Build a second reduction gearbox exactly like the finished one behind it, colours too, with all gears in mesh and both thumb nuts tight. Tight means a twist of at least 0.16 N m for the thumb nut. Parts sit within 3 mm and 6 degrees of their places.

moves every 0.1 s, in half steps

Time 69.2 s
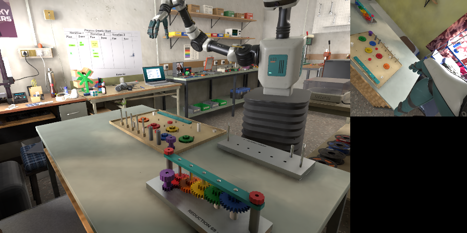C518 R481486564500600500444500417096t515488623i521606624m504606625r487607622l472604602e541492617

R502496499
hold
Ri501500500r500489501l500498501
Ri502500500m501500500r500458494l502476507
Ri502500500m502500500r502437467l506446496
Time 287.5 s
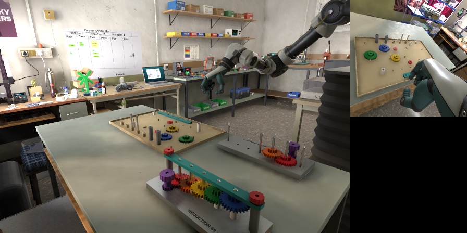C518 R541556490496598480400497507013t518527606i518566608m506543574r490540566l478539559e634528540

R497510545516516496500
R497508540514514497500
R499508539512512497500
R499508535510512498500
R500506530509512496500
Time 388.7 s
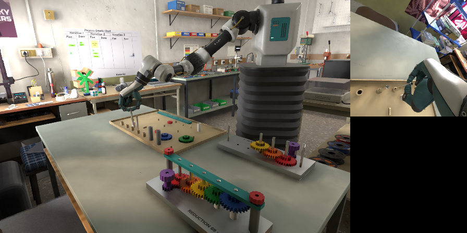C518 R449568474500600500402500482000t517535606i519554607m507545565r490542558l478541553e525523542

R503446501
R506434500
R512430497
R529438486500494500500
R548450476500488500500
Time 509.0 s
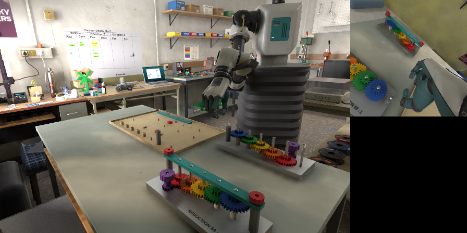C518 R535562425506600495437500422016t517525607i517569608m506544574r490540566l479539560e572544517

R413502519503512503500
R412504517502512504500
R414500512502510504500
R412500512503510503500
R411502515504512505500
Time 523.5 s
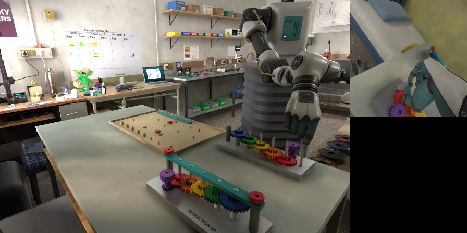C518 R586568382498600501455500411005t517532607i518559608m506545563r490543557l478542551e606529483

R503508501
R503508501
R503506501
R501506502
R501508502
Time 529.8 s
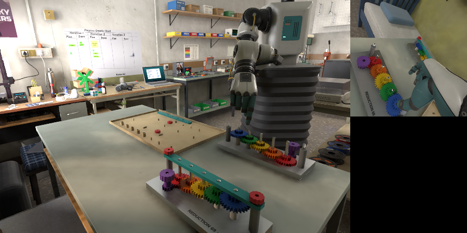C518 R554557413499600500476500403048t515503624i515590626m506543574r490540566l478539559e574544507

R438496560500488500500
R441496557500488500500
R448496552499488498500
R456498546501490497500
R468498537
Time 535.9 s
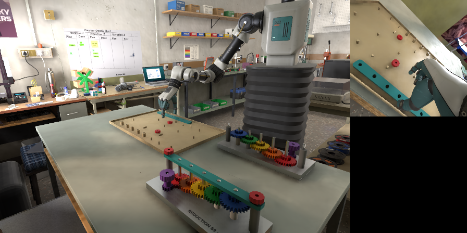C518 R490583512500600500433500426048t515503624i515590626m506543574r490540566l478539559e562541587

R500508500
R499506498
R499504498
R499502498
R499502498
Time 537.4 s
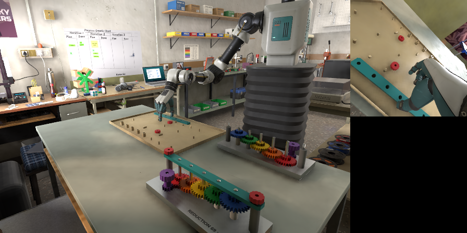C518 R486586508501600500438501422051t515501624i515590626m506543574r490540566l478539559e560541580

R494500490501496502500t501504500
R503498501500500500500t501505500
R507500506
hold
Rt500499500
hold
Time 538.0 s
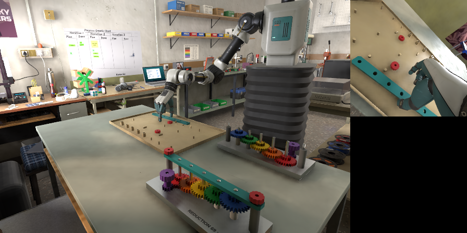C518 R486586508501600500438501422047t515505625i515590626m506543574r490540566l478539559e560541580

R502496499t500498500
R502496499499498503500
R500494500
R499494498499498503500
R498494494498498501500
R497496493
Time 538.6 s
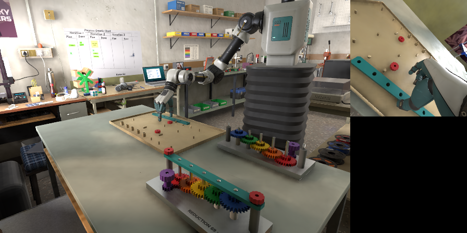C518 R485586507500600499439499421048t515503624i515590626m506543574r490540566l478539559e559541580

R494496492500498500500
R494498490
R492498492500498500500
R495498493500498500500
R495496493
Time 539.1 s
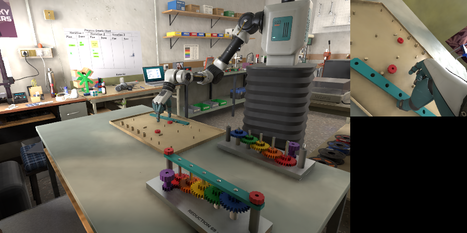C518 R483586505500600499441499420049t515503624i515590626m506543574r490540566l478539559e558541577

R498498494500498500500
Rt499500500
hold
hold
R505496502i500495493
R509496507501502502500t500501500i500489483
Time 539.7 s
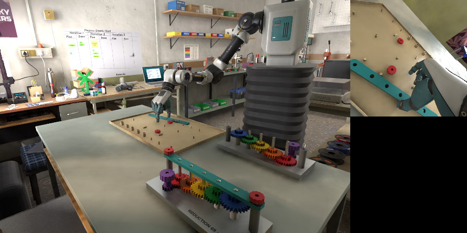C518 R483586505500600499441499419048t515503624i515588625m506543574r490540566l478539559e558541576

R514496514500504500500i501490483
R517500519500504500500i501491489
R518504518500504500500i501494498
R518510517500504500500t500506498i500499499r500501499l501500499
R513508512500504500500t500503495i500496500r500501500l501500500
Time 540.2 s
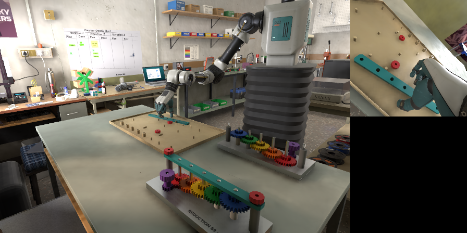C518 R486587508500600499439499421039t515504624i516574608m506543574r490540566l479539559e560541582

R509506507t501509488i500496499
R505504502t502512484r500500501
Rt501511487i500498500
Rt501509493
Rt500502500i500499500
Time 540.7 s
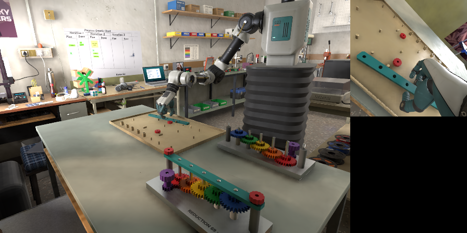C518 R487588510500600499438499422022t516520607i517570608m506543574r490540566l479539559e561542583

Rt500499500i501496499m500500499r500500499l500500499
Rt500499500i500499500m500500501r499500500l500499500
Rt500501499r499500500
Rt501505499i500499500m500500499r500500499l500500499
R502498499t500501499i500501500m499500500r501500500l500501500
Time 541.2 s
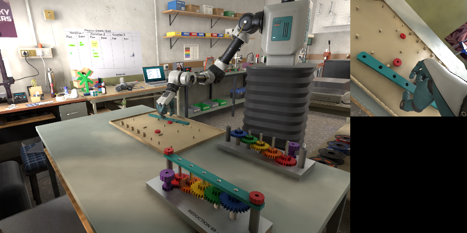C518 R487588510500600499438499422019t516522607i517568608m506543574r490540566l479539559e561542583

R501500497t501503500
R500504496m500500501r500500501l500500501
R501506497
R502506499
R502506499
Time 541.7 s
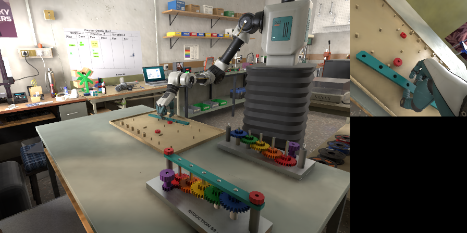C518 R487590509500600500438500422017t517525607i517569608m506543574r490540566l479539560e562542582

R504506498
R504504498
R502504499
R502502499
R502502499
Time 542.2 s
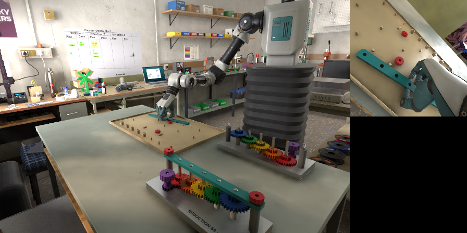C518 R487591509500600499438499422016t517525606i517569607m506543574r490540566l479539560e562543581

R502496499
Rt500499500
hold
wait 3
R503498501t500505500i500495500
hold
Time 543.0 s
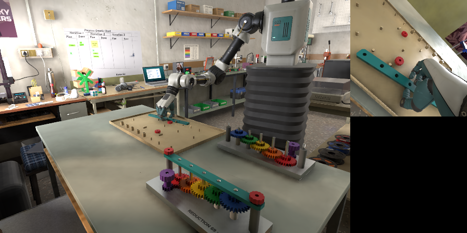C518 R487591509500600499438499422014t517526606i517567607m506543574r490540566l479539560e562543581

hold
Rt500502500i500495500
Rt500502500
Rt500497500i500500501
Rt500500499i500499499m500500499r500500499l500500499
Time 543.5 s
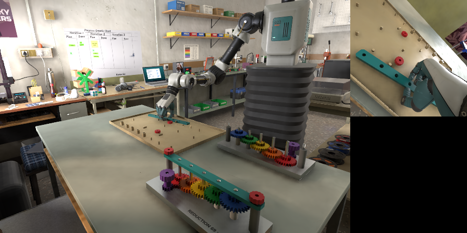C518 R487591509500600499438499422011t517527607i518563608m506543574r490540566l479539560e562543581

Rt501503498i501497498m500500497r500500497l500500497
R502500499t501505498i501496498l501500497
Rt500505498i501495498m500500497r500500497
Rt500504499i501494499m500500497r500500497l501501498
Rm500500497l501500498
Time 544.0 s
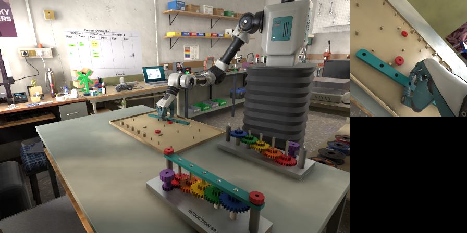C518 R487591509500600499438499422008t518530606i518563608m506544570r490540562l479540556e562543581

Rm500500497r500500497l500500498
Rm500500497r500500497l500500498
hold
Rm500500497r500501497l500501498
hold
hold
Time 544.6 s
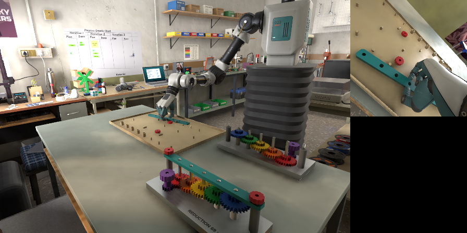C518 R487591509500600499438499422008t518530607i518562608m506544565r490541557l479541552e562543581

R502496499m500501498r500501499l500501499
hold
R504492498
R504486498i501494497r499501499
R503480501
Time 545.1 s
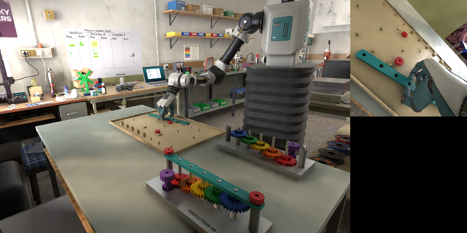C518 R487591509500600500438500422009t518530607i518563608m506545563r490542556l478541551e562543582

R503476501
R503474501
R502474499
R500478500
R500482500
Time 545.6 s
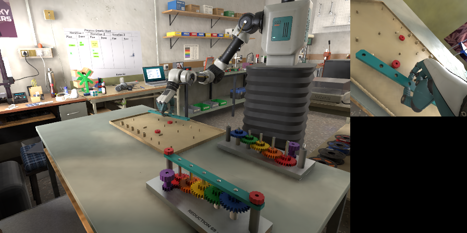C518 R487585509500600499438499422009t518530607i518562608m506545563r490542556l478542551e560541584

hold
hold
hold
R504494498
hold
R504490498
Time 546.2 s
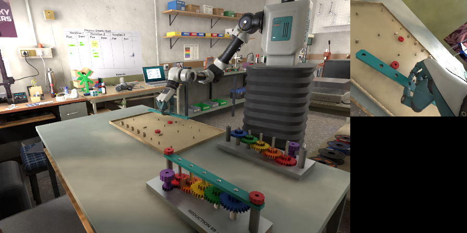C518 R487584509500600499438499422009t518530607i518562608m506545563r490542556l478542551e560541584

R504488498
R504482498
R504478498500502500500
R505472496500506500500
R504468494500510500500
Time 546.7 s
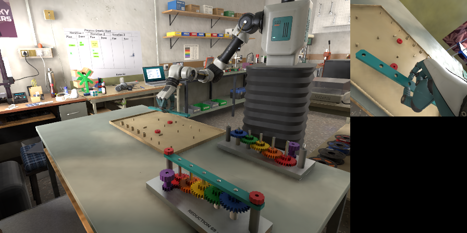C518 R488580509500600499436499423009t518530607i518562608m506545563r490542556l478542551e559540584

R506464489500514500500
R507464486500518500500
R509466481500520500500
R511466474500520500500
R512470471500520500500
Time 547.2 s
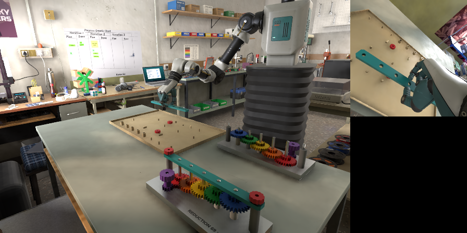C518 R489572505500600499425499434009t518530607i518562608m506545563r490542556l478542551e561542578

R511474469502520499500
R515480468503522501500
R515482463501522502500
R517484463500520500500
R515482463500520500500
